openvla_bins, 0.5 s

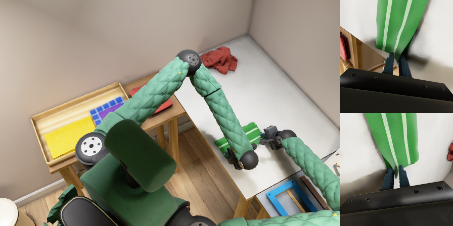R 480 122 1841, -26 1 97, -40 -91 -10, 14. L 291 209 1784, -26 1 97, 40 91 10, 14. Base. Camera 1620, -4 -57 -82

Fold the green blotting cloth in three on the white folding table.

131 129 116 128 128 128 32 132 129 117 128 128 128 32 128 128 128
